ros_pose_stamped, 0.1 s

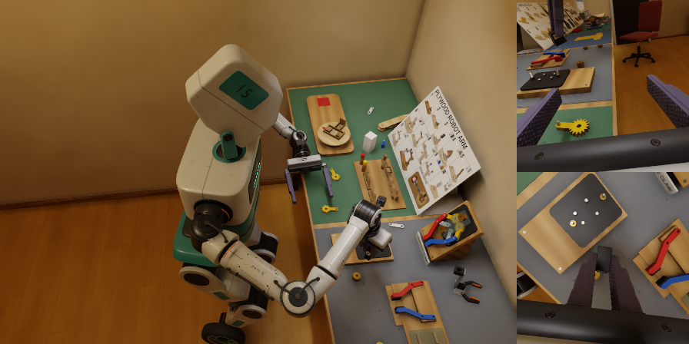R 530 -103 135, 17 12 -98, 82 -56 8, 19. L 323 121 80, 32 -93 -18, -95 -33 0, 128. Base. Camera 358 -838 1407, -15 61 -77, 98 17 -5
right_pose: {position: {x: 0.5299, y: -0.1034, z: 0.1352}, orientation: {x: -0.877, y: -0.468, z: -0.106, w: 0.013}}
right_gripper: {position: 0.0189}
left_pose: {position: {x: 0.3233, y: 0.1214, z: 0.0803}, orientation: {x: 0.624, y: -0.445, z: 0.523, w: 0.372}}
left_gripper: {position: 0.1280}
base: {forward: 0.0000, left: 0.0000, turn_left: 0.000}

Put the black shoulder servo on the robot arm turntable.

right_pose: {position: {x: 0.5211, y: -0.0687, z: 0.1391}, orientation: {x: -0.928, y: -0.347, z: -0.132, w: 0.006}}
right_gripper: {position: 0.0006}
left_pose: {position: {x: 0.3232, y: 0.1214, z: 0.0803}, orientation: {x: 0.624, y: -0.445, z: 0.523, w: 0.372}}
